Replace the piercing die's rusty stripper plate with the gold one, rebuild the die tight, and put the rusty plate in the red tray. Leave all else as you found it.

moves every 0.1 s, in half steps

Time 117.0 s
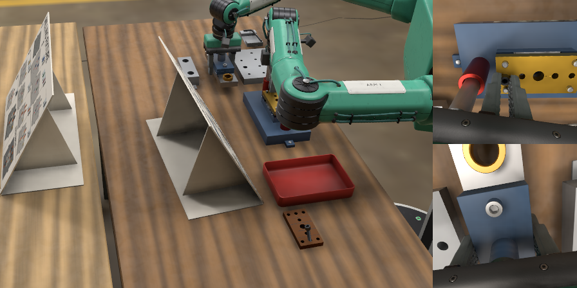C537 R519736653500600500403500475056e595671710 L556721607499600500495500400011e561670514

L509496495498618500500e500502502
L509496495498618500500
L509496495498620500500
L509496493496620500500
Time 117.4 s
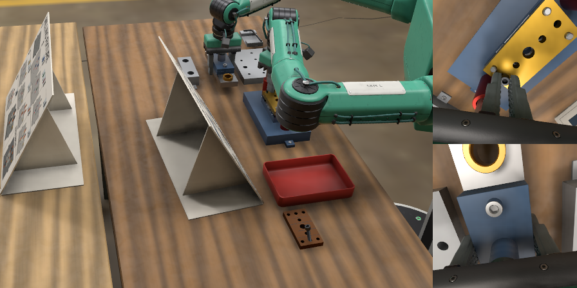C537 R519736653500600500403500475056e595672710 L556721607499600501422500437011e561671514

L509496493496618500500e500502504
L509496493498618500500e500498502
L509496493498618500500
L509496493498620500500
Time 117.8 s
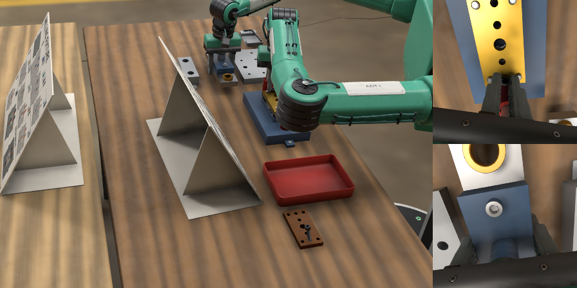C537 R519736653500600500403500475056e595671710 L556721607500600501401500515011e561671514

L507496493498620500500
L507496493498620502500
L507496493498618502500e500500504
L507496493498618502500e500500504
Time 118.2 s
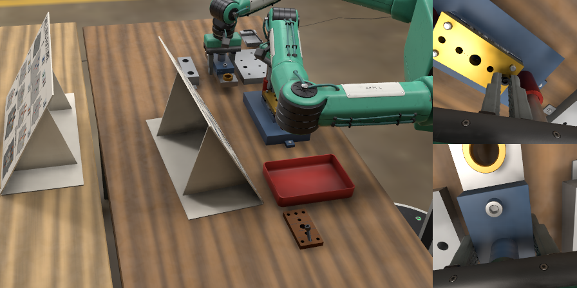C537 R519736653500600500403500475056e595671710 L556721607500600501445499584011e561672514

L507496495498618500500e500500504
L507496495498618500500
L507496495498618500500
L507496495498620502500
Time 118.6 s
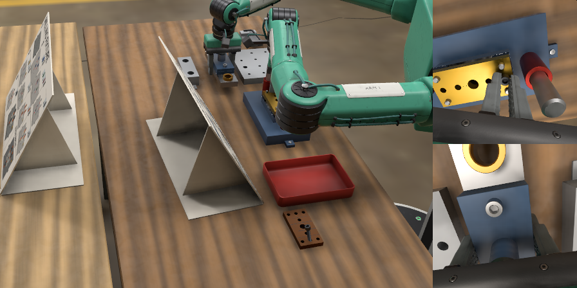C537 R519736653500600500403500475056e595672710 L556721607500600500525499597011e561673514

L507496495498620502500e498504502
L507496495498620500500
L507496495498610500500
L507496495500572500500
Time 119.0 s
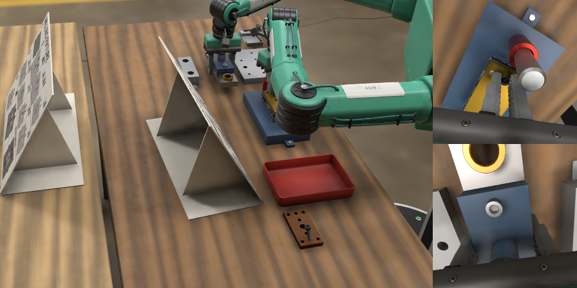C537 R519736653500600500403500475056e595671710 L556721607500600500588500548011e561673514

L506496497500530500500
hold
hold
L506496497500456498515e498496502
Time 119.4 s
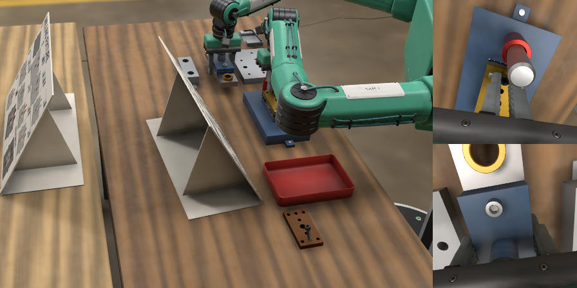C537 R519736653500600500403500475056e595671710 L556721607499600500593500537011e561674514

L506496497500410498508
L506496497500388500500
Re497496494 L504496496500386500500e500498502
Re495506493 L502496498500386500500
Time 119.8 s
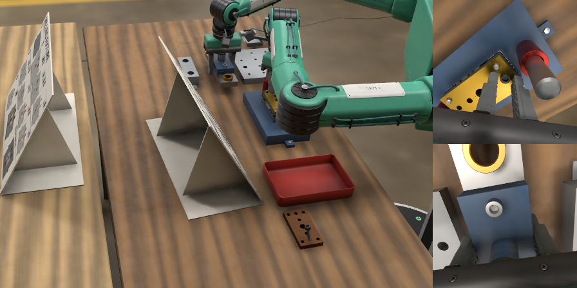C537 R519736653500600500403500475056e595671710 L557721607500600500546500589019e561673514

L502496498500386500500
L504496498500386500500
L504500496500384500500
L504498498502384500500
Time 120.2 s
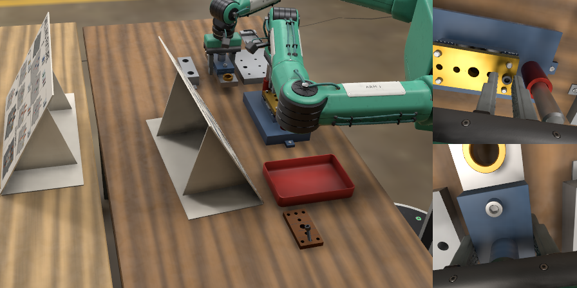C537 R519736653500600500403500475056e595672710 L556721606500600500466500594019e561672514

Re497496494 L504498498502386500500e500498500
L504496498500386500500
L502496498500386500500
L502496498502386500500
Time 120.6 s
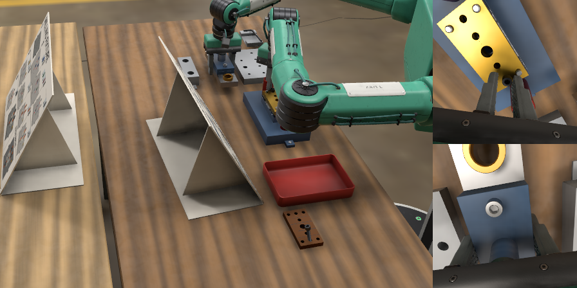C537 R519736653500600500403500475056e595672710 L556721607500600500408500539019e561672514

L504496496502384500500e500500498
L504496496500384500500
L504496498500386500500e500494504
L504498500502386500500
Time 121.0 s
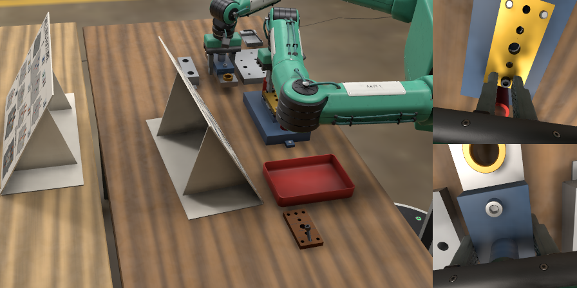C537 R519736653500600500403500475056e595672710 L557721606500600500405500467019e561671514

L502496498502386500500
L502498496502386498500e500500498
L502498498500386498500
L504496498500386500500
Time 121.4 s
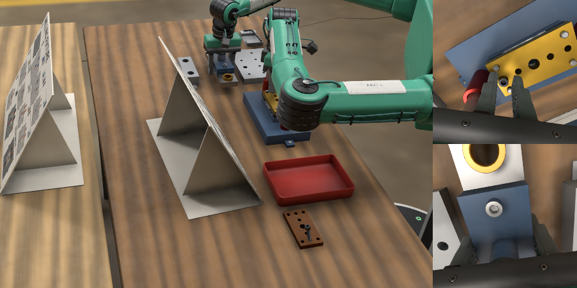C537 R519736653500600500403500475056e595671710 L556720606500600500469500405019e561670514

L506498499500386500500e500498500
L504496498502384500500
L502496498502384500500
L502496498500386500500e500494502
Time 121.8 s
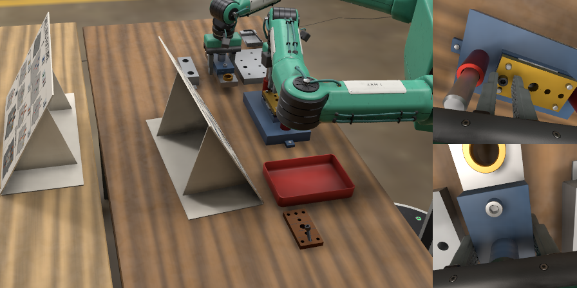C537 R519736653500600500403500475056e595672710 L556720607500600500549500413019e561669514

L504498496500402500481
L504496498500478500500
L504498496500560500500
L509498495500608500500
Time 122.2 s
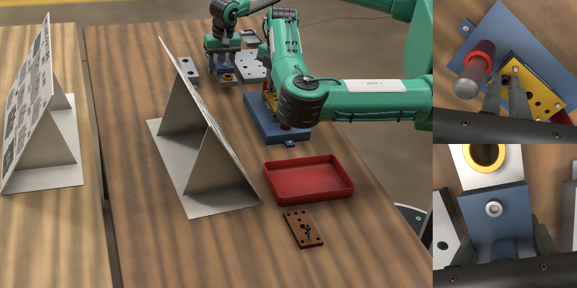C537 R519736653500600500403500475056e595672710 L556720607500600500566500425011e561669514

L507498495500618500500e500504502
L507498495498620500500
L507498495498618502500
L507498495498618500500
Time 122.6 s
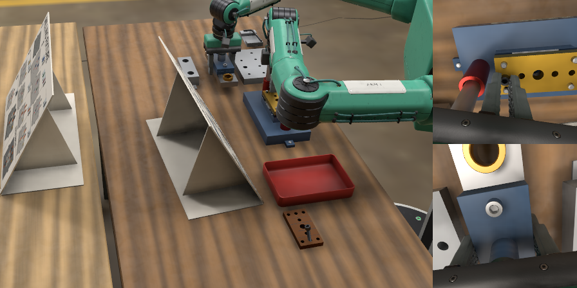C537 R519736653500600500403500475056e595672710 L556721607499600500489500401010e561670514

L507498495498618500500
L507498495498618500500e500502502
L507498495498620500500
L507496495498620500500
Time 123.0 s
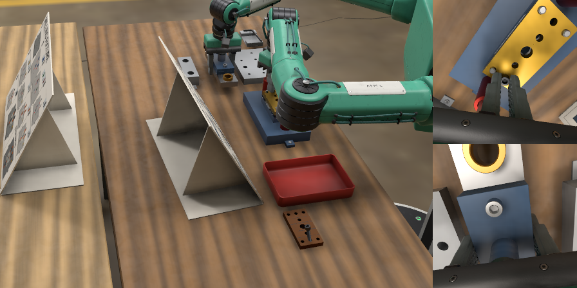C537 R519736653500600500403500475056e595672710 L556721607500600501419500442010e561670514

L507496495498618500500
L509496495498618500500e500502504
L509496495498618502500e498500502
L509496495498620502500e498506502
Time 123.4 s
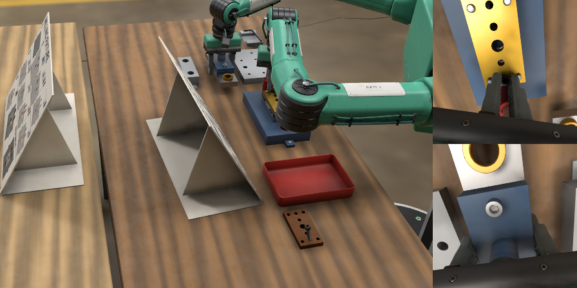C537 R519736653500600500403500475056e595672710 L556721607500600500402500521010e561671514

Re494508495 L509496495498620500500e500502504
Re495516493 L509496495498618500500
Re497504494 L509496495498618500500
L509496495498620500500
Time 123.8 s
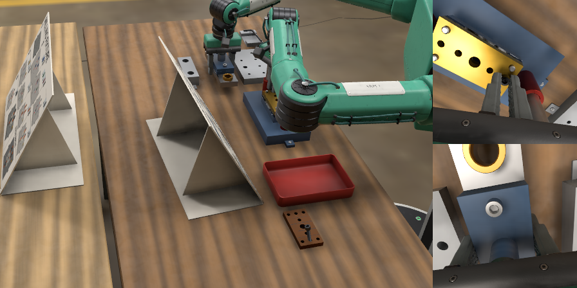C537 R519736653500600500403500475056e595673710 L556721607499600500450500586010e561671514

L509496495498620500500
L509496495498618500500
L509496495498618500500
L509496495498620500500e500504500
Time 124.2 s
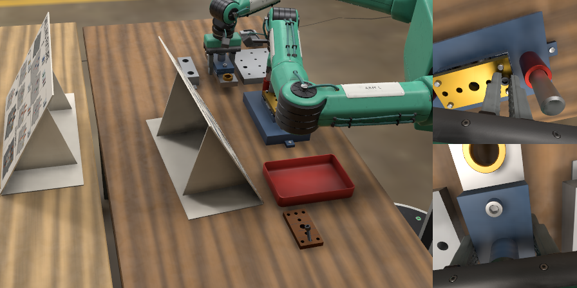C537 R519736653500600500403500475056e595673710 L556721607499600500520500598010e561673514

L509496495498620500500e500500502
L509496495498618500500e500502502
L509496495498610500500e500504502
L509496495498572498500
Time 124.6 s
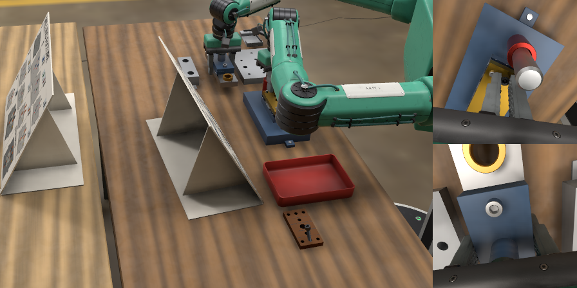C537 R519736653500600500403500475056e595673710 L556721607499600501590500543010e561673514

L509496495498532498500
hold
hold
L509496495498456500514
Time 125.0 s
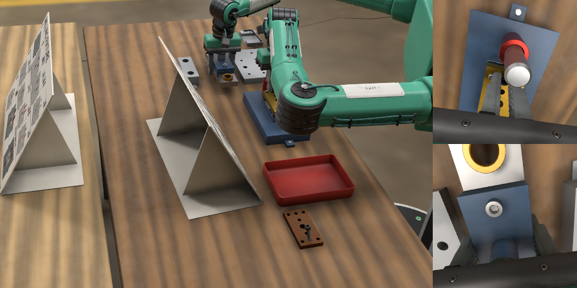C537 R519736653500600500403500475056e595673710 L556721607500600501595500531010e561673514

L509496495500410498509
L504496496500388500500e500498504
L502498496500386500500
L502496498500384500500
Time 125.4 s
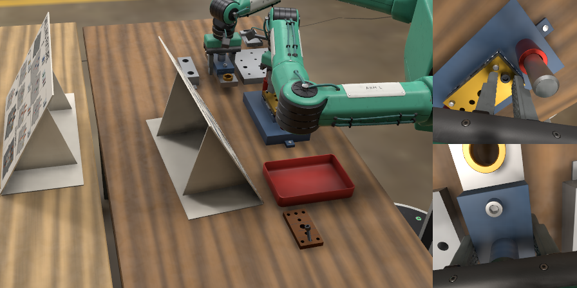C537 R519736653500600500403500475056e595673710 L556720606500600500552500586019e561672514

L504498498502384500500e500500500
L504498498502386500500
L504496498500386500500
L502496498500386498500e500498504
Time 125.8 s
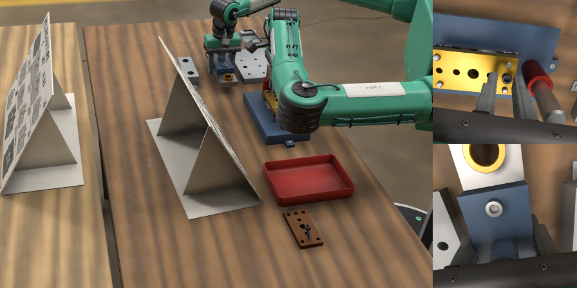C537 R519736653500600500403500475056e595673710 L557721607500600500471500596019e561672514

L502498498500386500500
L504498496500384500500
L504496498502384500500
L504496498502386500500e500498498
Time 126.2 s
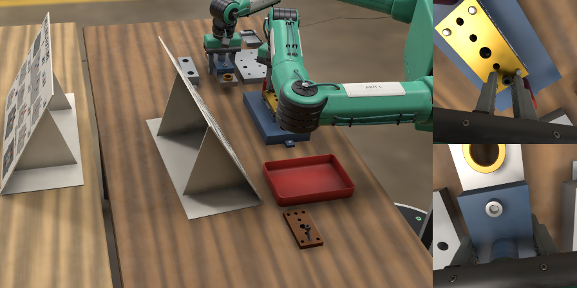C537 R519736653500600500403500475056e595673710 L556721607500600500415500553019e561672514

L504496498500386500500
L504496498500386500500
L502496498502386500500e500502500
L502498496502386500500
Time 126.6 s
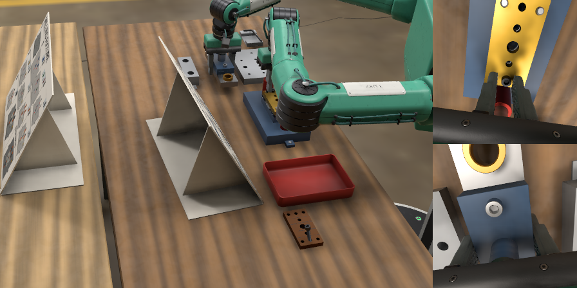C537 R519736653500600500403500475056e595673710 L556721607500600500407500464019e561671514

L504498496500384500500e500496504
L504498498500384498500
L504496500502386500500
L504496498502386500500e500498498
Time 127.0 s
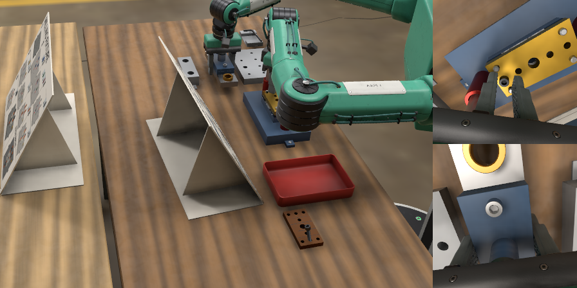C537 R519736653500600500403500475056e595673710 L556721607500600500464500407019e561671514

L504496496500386500500
L502496496500386500500
L504498498502386500500e500500500
L504498498502384500500
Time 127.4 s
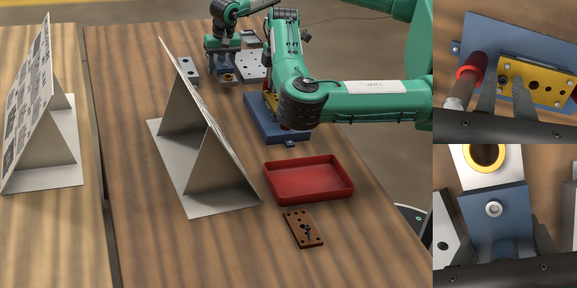C537 R519736653500600500403500475056e595673710 L556720607500600500544500410019e561669514

L504498498500400500480
L502498498500478500500e500498502
L507496495498562500500
L507496495500608500500
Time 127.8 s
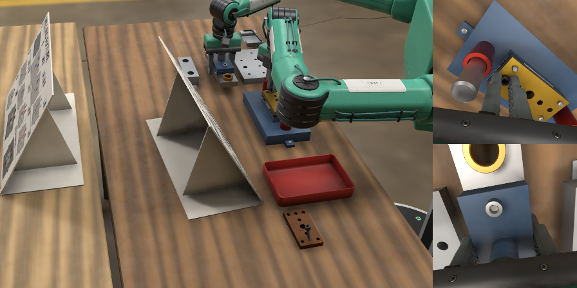C537 R519736653500600500403500475056e595673710 L556721607500600500562500421011e561669514

L507496495500618500500
L507496495500618500500e500504502
L507496495498618500500
L507496495498620502500
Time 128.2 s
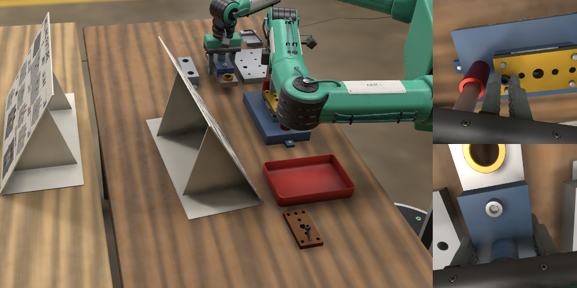C537 R519736653500600500403500475056e595673710 L556721607500600501484501401010e561670514

L507496495498620502500
L507496495498618500500e500502504
Re497490494 L507496495498618500500
L507496495498620500500
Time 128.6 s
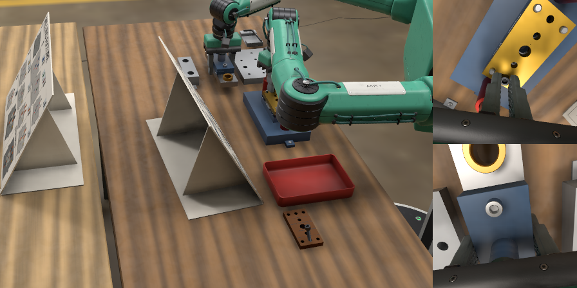C537 R519736653500600500403500475056e595673710 L556721607500600500422500438010e561670514

L507496495498620500500
L509496495498618500500
L509496495498618500500e499502506
L509496495498620500500e498500502
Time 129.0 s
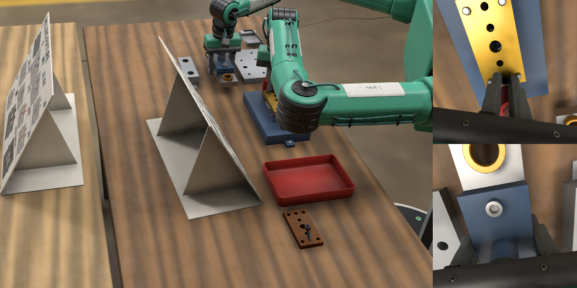C537 R519736653500600500403500475056e595672710 L556721607500600500404500526010e561672514

L509496495498620500500e500502504
L509496495498620500500e498504502
Re495512493 L509496495500618500500e500508502
Re495510493 L509496495500618500500e500508500
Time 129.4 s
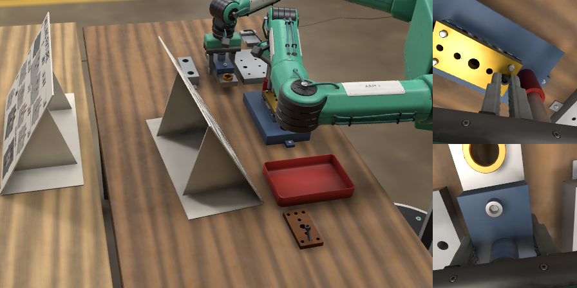C537 R519736653500600500403500475056e595672710 L556720607500600500455500589011e561671514

Re495508493 L507498495498618500500e500508502
Re495498493 L505496494498620502500
Re495496491 L505498494498618502500
L505498494500618500500
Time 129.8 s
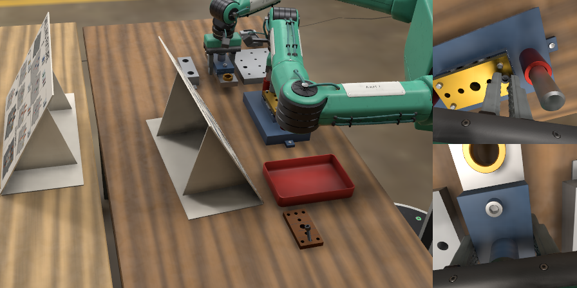C537 R519736653500600500403500475056e595673710 L556721607500600500536500593010e561672514

L504498496498618500500
L504496496500618500500
L504496498500610502500e500500502
L504496498500570500500
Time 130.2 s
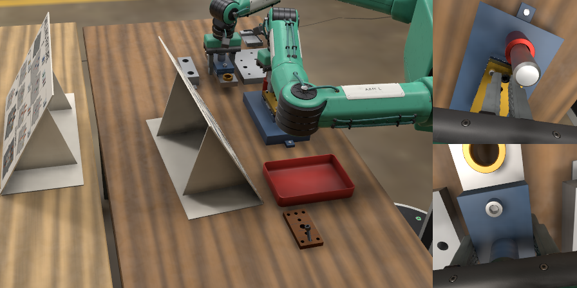C537 R519736653500600500403500475056e595673710 L556721606500600500593500536010e561673514

L506496501500528500500
hold
hold
L506496499502452500514
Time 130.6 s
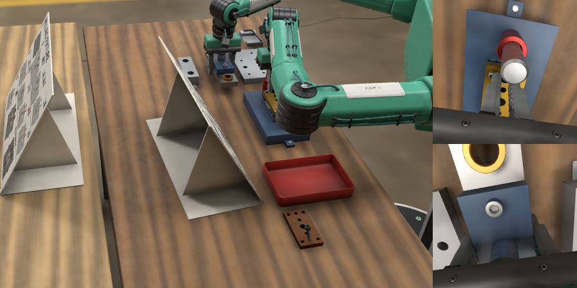C537 R519736653500600500403500475056e595673710 L556721606500600499597500524010e561673514

L506496499502406500509
L506498499502386500500e502500498
L504498500502386500500
L502496498502384500500
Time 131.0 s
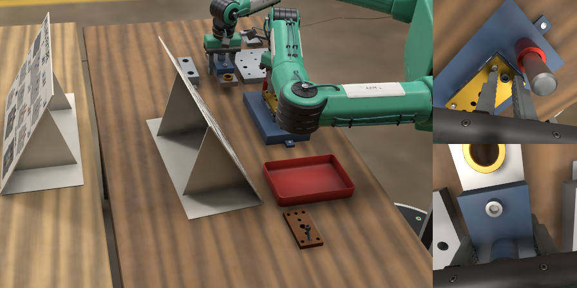C537 R519736653500600500403500475056e595673710 L557721607500600500556500583019e561673514

L502496498500384498500e500502500
L504498496500386498500
L504498498500386500500
L504498498500386500500e500498500
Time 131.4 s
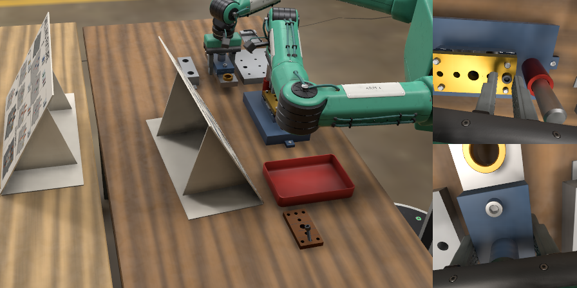C537 R519736653500600500403500475056e595673710 L556721606501600500487500599019e561673514

L502496498500386500500
L502496498500386500500
L504496498500386500500e500496504
L504496498500386500500
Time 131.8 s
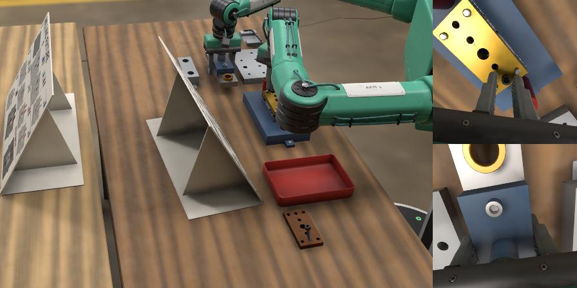C537 R519736653500600500403500475056e595673710 L556721607500600500413501549019e561672514

L504496498500384500500
L504498498502384500500
L504498496502386500500e500500498
L504496496500386500500
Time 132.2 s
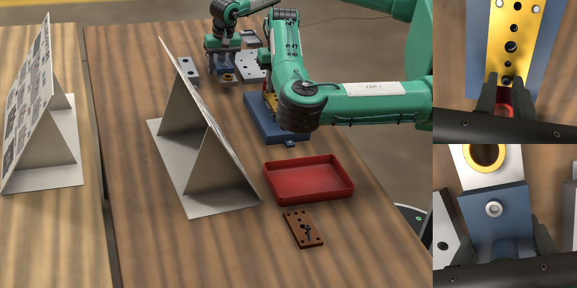C537 R519736653500600500403500475056e595673710 L556721606500600500405500469019e561671514

L502496498500386500500
L504498498500386500500e500500500
L502498498502386500500
L504496498502384500500
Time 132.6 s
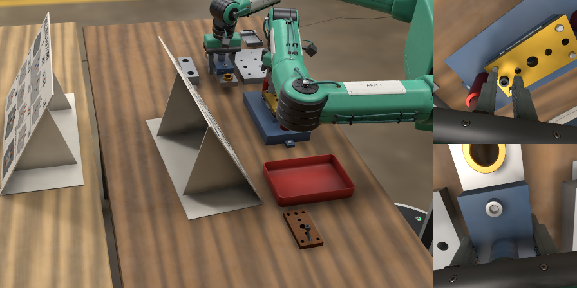C537 R519736653500600500403500475056e595673710 L556721606500600500458500409019e561671514

L504496498500384500500e500492502
L504496498500386500500
L502496498500386500500
L504498498502386500500
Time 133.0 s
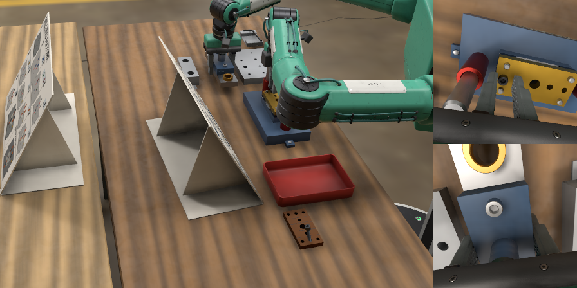C537 R519736653500600500403500475056e595673710 L556720607500600500539500408019e561669514

L504498498502398500480e500498498
L504498496500466500500
L502496496500542500500
L507496495500582500500
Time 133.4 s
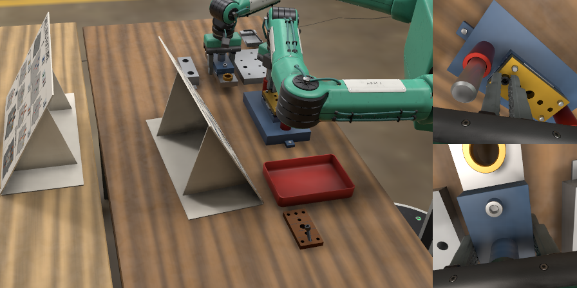C537 R519736653500600500403500475056e595673710 L556721607500600500563500422011e561669514

L507496495500590500500
L507496495498592500500
L507498495498592500500e500500504
L506498497498590500500
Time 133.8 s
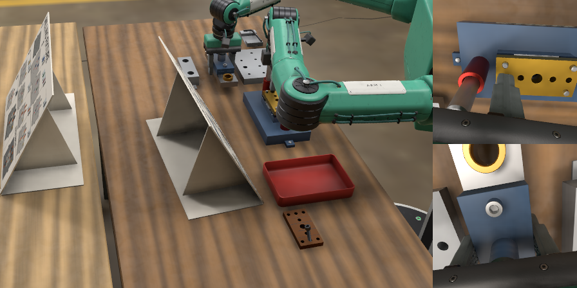C537 R519736653500600500403500475056e595673710 L556720607500600500512500401000e561670514

L504500496498584502500
Re497488494 L502498496500554500500
L502500498500514500519
L502500498500460500500
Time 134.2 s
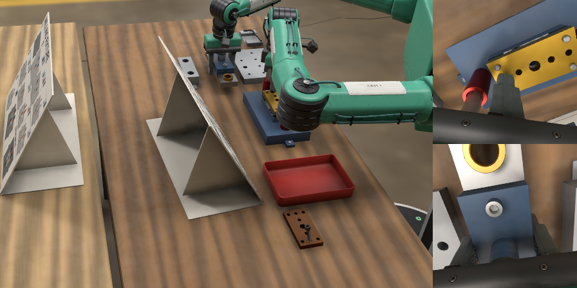C537 R519736653500600500403500475056e595672710 L556720606500600500466500406001e561670514

L504502498500414500500
L504502496500392500500e500496502
L504500496500388500500
L504498498502388500500
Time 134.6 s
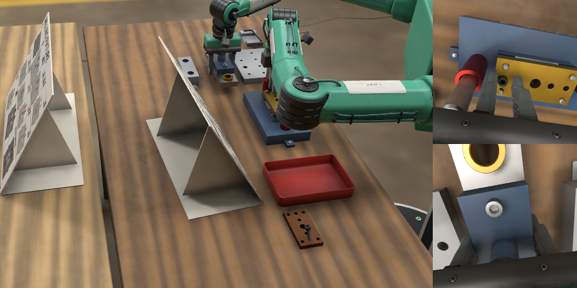C537 R519736653500600500403500475056e595672710 L556721606500600499534499406019e561669514

L504500498502394500500
L502498498500432500500
L502498498500474500500
hold
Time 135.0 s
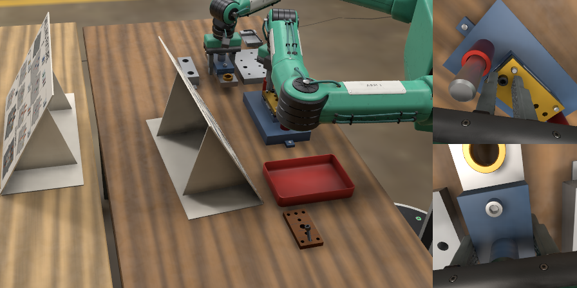C537 R519736653500600500403500475056e595672710 L556722607501600500575499434019e561670514

L504498498500500502481
L504496498
hold
hold
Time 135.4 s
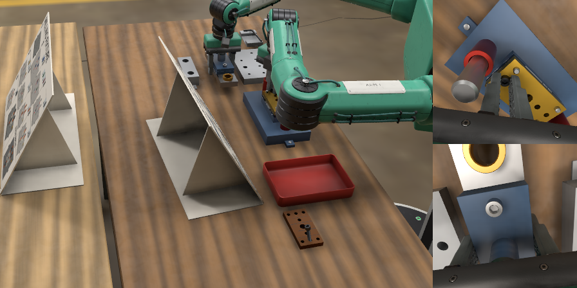C537 R519736653500600500403500475056e595672710 L556722607499600500576500435012e561670514

L509496495500506500500
L509496495500540500500e500500500
L509496495500574498500
L509496495498594498500
